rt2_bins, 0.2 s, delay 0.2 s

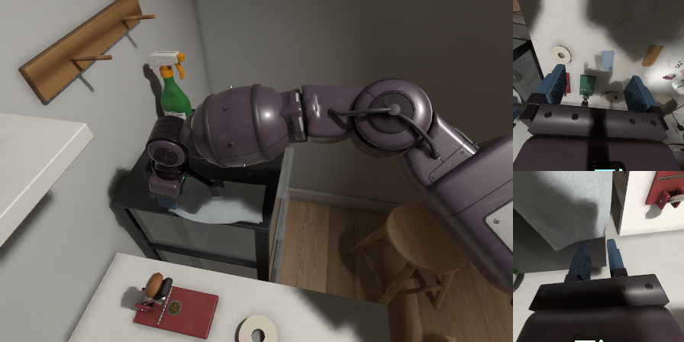R 872 -429 933, 26 2 -97, -8 100 0, 29. L 523 -85 1041, 0 0 -100, 0 100 0, 94. Camera 597 -104 1438, 15 -64 -75, -98 -20 -3

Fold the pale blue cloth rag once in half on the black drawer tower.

0 97 135 141 128 128 128 178 128 128 128 128 128 128 0
